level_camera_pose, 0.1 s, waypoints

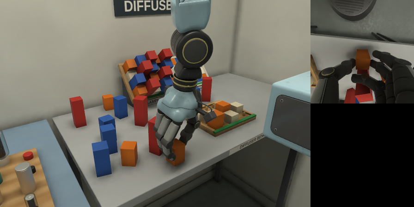R 50 362 548, -10 99 10, -80 -2 -60, 35, tips 0 -29 176, 30 37 178, 0 29 179, -30 -17 149. Base. Camera 1286, -1 40 92, 100 2 0
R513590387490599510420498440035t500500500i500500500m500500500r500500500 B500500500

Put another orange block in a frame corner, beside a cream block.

R512583387490599510420498440020t500511497i500499500m500486496r500500499
